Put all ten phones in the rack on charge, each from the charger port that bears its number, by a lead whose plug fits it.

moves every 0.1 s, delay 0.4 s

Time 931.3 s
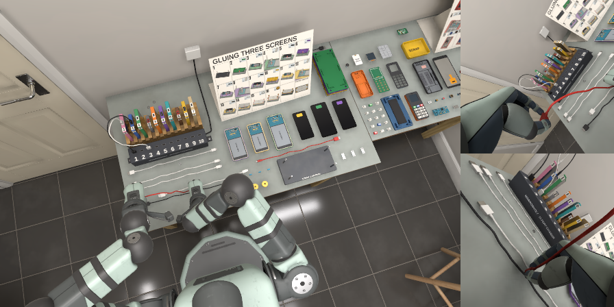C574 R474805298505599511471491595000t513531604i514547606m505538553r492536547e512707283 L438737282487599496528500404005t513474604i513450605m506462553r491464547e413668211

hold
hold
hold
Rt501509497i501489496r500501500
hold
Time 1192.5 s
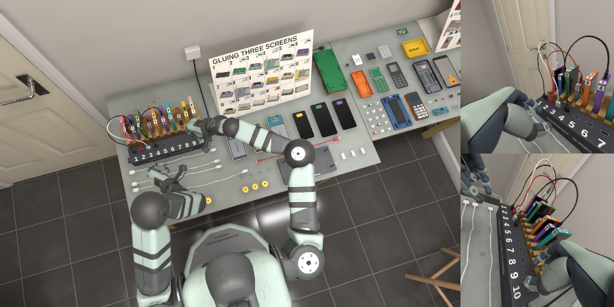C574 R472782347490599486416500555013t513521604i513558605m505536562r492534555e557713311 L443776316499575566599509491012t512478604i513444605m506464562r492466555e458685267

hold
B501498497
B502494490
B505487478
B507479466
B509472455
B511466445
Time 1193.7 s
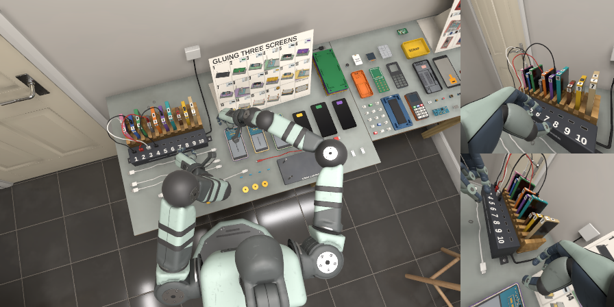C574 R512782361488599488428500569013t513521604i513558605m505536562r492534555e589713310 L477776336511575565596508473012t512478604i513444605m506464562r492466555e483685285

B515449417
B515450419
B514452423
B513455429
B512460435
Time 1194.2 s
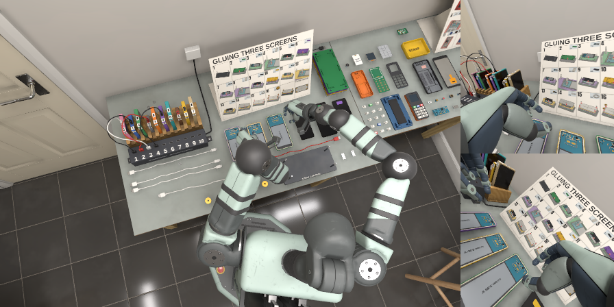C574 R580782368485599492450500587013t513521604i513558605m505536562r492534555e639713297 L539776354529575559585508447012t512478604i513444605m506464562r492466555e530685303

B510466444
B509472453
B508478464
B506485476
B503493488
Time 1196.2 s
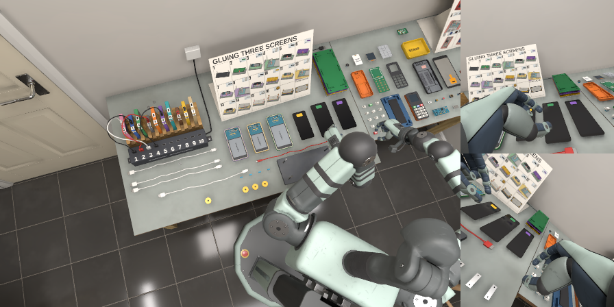C574 R655782352483599497480500598013t513521604i513558605m505536562r492534555e688713266 L612776352545577545559511420012t512478604i513444605m506464562r492466555e586684307

L501499500500514513500
L502499500500514514500
L502499500499514513500
L502499500499514513500
L501499499499514513500
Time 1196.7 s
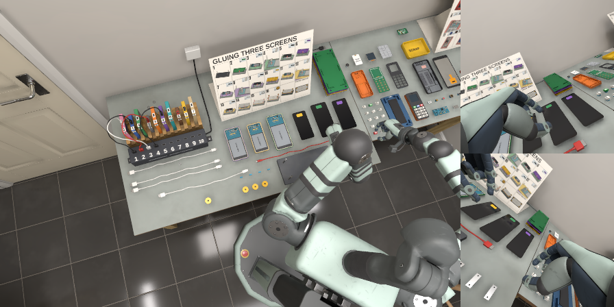C574 R655782352483599497480500598013t513521604i513558605m505536562r492534555e688713266 L612776352535587534533522408012t512478604i513444605m506464562r492466555e581681308

L501499499500514514500
L501499500500514514500
L502500500499514513500
L502500500499514513500
L502500500500514513500
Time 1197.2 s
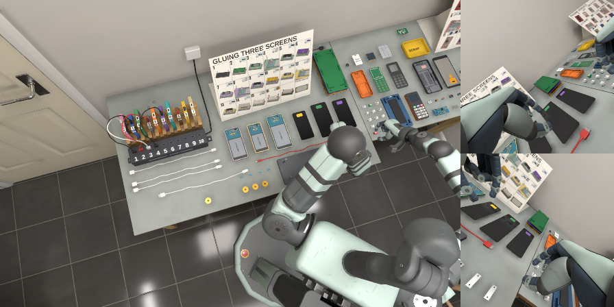C574 R655782352483599497480500598013t513521604i513558605m505536562r492534555e688713266 L613776352522594526507525403012t512478604i513444605m506464562r492466555e577679308

L502499499500514513500
L502500499499514514500
L502500499499514514500
L503500500500514513500
L503501499500514513500
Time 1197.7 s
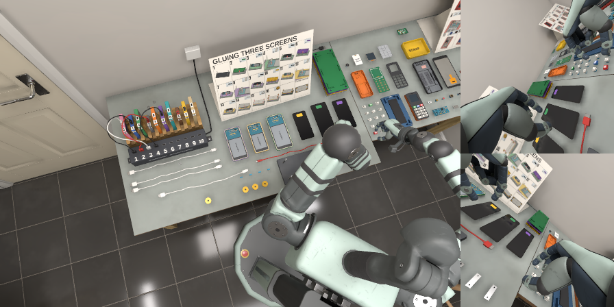C574 R655782352483599497480500598013t513521604i513558605m505536562r492534555e688713266 L613776352503598522474522406012t512478604i513444605m506464562r492466555e573677309

L502501499499514514500
L502501499499514514500
L502501499500514513500
L503501499500514512500
L502500499500516507500e491502507
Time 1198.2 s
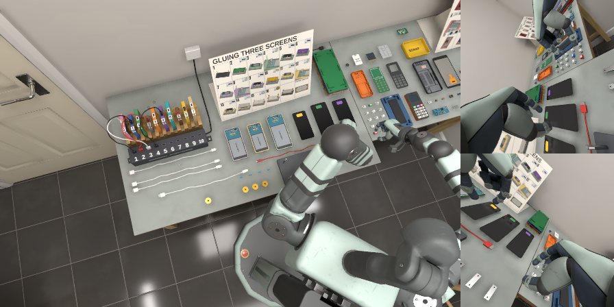C574 R655782352483599497480500598013t513521604i513558605m505536562r492534555e688713266 L614777352486597522450512414012t512478604i513444605m506464562r492466555e572676308

L500500499500518502500
L499501500499519500500
L499501500499519500500
L501501500499520500500
L501501499500520499500
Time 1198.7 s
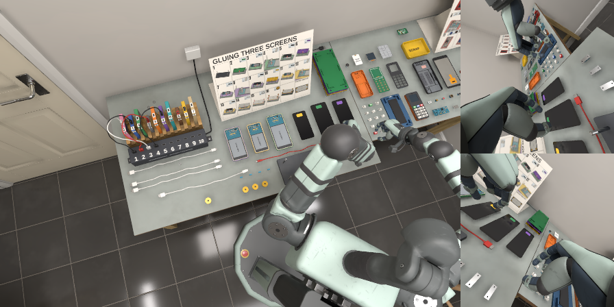C574 R655782352483599497480500598013t513521604i513558605m505536562r492534555e688713266 L616777352475593528425500434012t512478604i513444605m506464562r492466555e569676310

L500501499500520499500
L500501499499519500500
L500502500499519500500
L501502500500519500500
L501503500500520500500
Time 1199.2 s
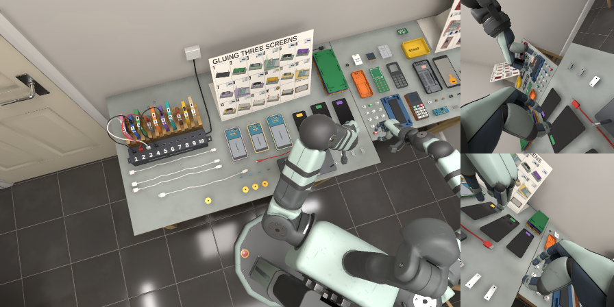C574 R655782352483599497480500598013t513521604i513558605m505536562r492534555e688713266 L616778353487593534407500464012t512478604i513444605m506464562r492466555e557677316

L501503500499520500500t501499500i500501500
L501503500499520500500
L502503500499519499500t500499500
L502503500500519499500
L502503500500519500500
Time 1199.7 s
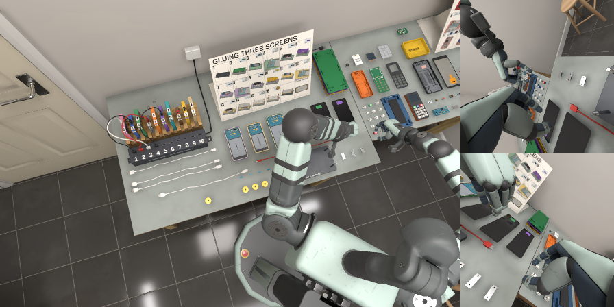C574 R655782352483599497480500598013t513521604i513558605m505536562r492534555e688713266 L617780353497593535400499494012t512478604i513444605m506464562r492466555e549681321

L502503499500520500500
L502503500499520500500
L501505500500519500500
L501505500501519499500
L502506500501519499500
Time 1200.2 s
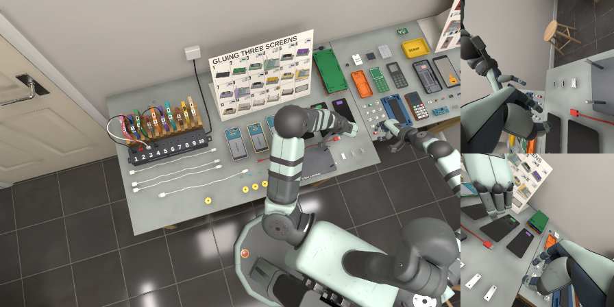C574 R654782353483599497480500598013t513521604i513558605m505536562r492534555e688713266 L619781354510594533404500529010t513477604i513445605m506464562r492466555e545686325

L503507501500519499500
L504509501500519500500
L503510501501519500500
L503511500501519499500
L502512501501519499500
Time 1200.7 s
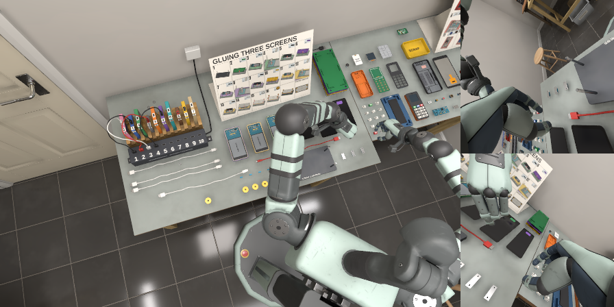C574 R654782353483599497480500598013t513521604i513558605m505536562r492534555e688713266 L620784354522593528420500560010t513477604i513445605m506464562r492466555e547691328

L501514500501519499500
L500517499501519499500
L498523498502516496500
L497528498503513493500
L496527498503510493500
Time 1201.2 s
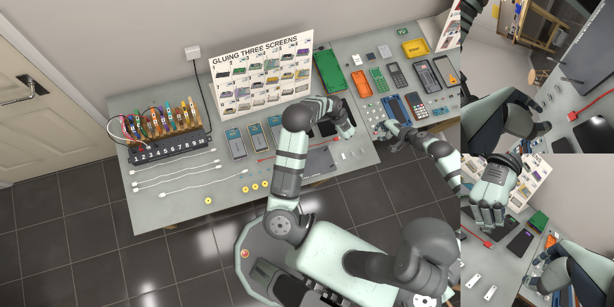C574 R654782353483599497480500598013t513521604i513558605m505536562r492534555e688713266 L622790355531593520445500584010t513477604i513445605m506464562r492466555e553699332

L497521499502507495500
L498512499501504497500
hold
hold
hold
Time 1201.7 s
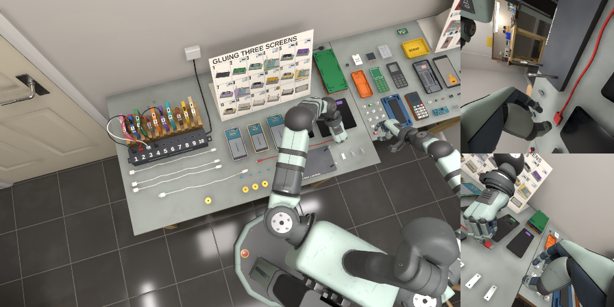C574 R654782353483599497480500598013t513521604i513558605m505536562r492534555e688713266 L621804355544589514468500595010t513477604i513445605m506464562r492466555e558713336

L500500499
L500501500
L499503500499500500500t500499500
L499504499i500501500
L499504500499500499500t500495499i500505499
L500504500499500499500t500499500i500501500
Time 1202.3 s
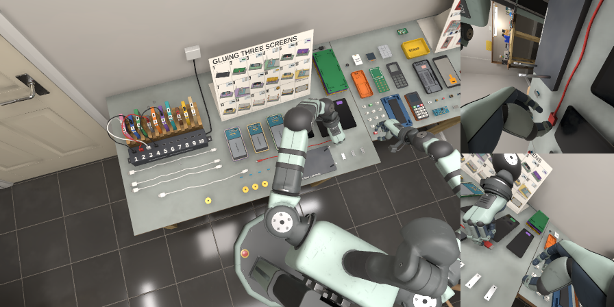C574 R655782353483599497480500598013t513521604i513558605m505536562r492534555e688713266 L621805355545588514470500595010t513477604i513445605m506464562r492466555e558715337

L499503500t500496499i500504499
L499502499t500501500i500499500
hold
L500500499
hold
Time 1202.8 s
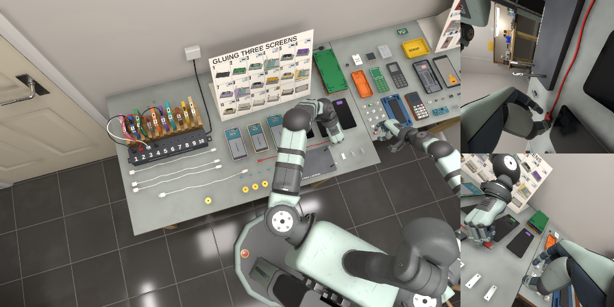C574 R654782353483599497480500598013t513521604i513558605m505536562r492534555e688713266 L621808355546588512470503595006t513474604i513447605m506464562r492466555e557718337

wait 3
L500501498
L500502498
L500502498
L500502499t500501501
hold
L500501499
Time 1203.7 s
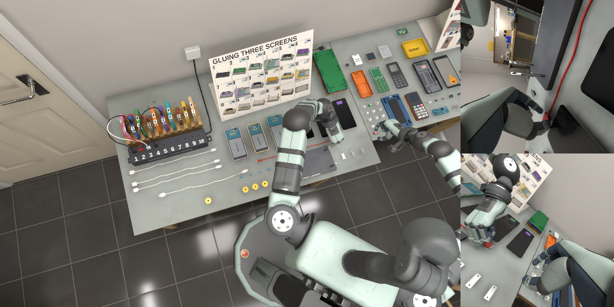C574 R654782353483599497480500598013t513521604i513558605m505536562r492534555e688713266 L621808355546588512470503595007t513475604i513447605m506464562r492466555e557719338

L500501499
hold
L500499499
hold
hold
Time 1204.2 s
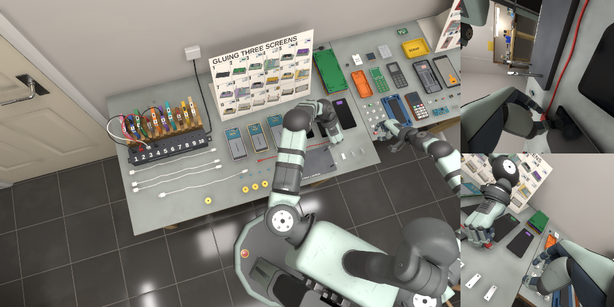C574 R654782352483599497480500598013t513521604i513558605m505536562r492534555e688713266 L621809355546588512470503595007t512475605i513447605m506464562r492466555e558720338

Lt501501500
hold
hold
Lt501501500
hold
hold
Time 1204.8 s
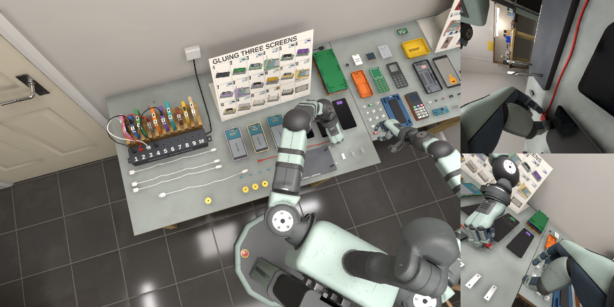C574 R654782353483599497480500598013t513521604i513558605m505536562r492534555e688713266 L621809355546588512470503595007t512475605i513447605m506464562r492466555e558720338

hold
L499500498
hold
L500501498
Lt501501500
L500499499
L500499499
hold
Lt501500500
hold
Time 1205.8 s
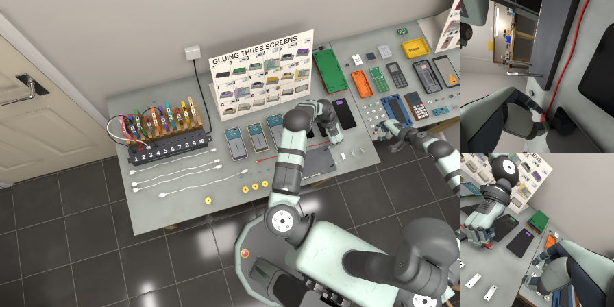C574 R654782353483599497480500598013t513521604i513558605m505536562r492534555e688713266 L621809355545588512470503595008t512476604i513447605m506464562r492466555e558720338

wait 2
L500499498t500496500i500503500
Lt500495500
Li500503500
Lt500497499
Lt501490497i502510497m500500499r500500499
Lt502482493i503517493m500500497r500500497
Lt502480492i503519491
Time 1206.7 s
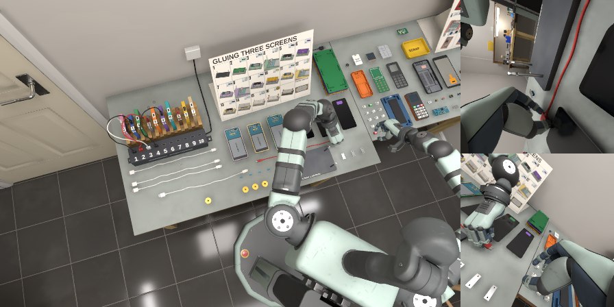C574 R654782353483599497480500598013t513521604i513558605m505536562r492534555e688713266 L621809355546588512470503595005t513474605i513448605m506464562r492466555e558719338

Lt502480492i503520492m500500497
Li504519492m500500497r500500498
Lr500500498
Lt502485494m500500497r500500498
hold
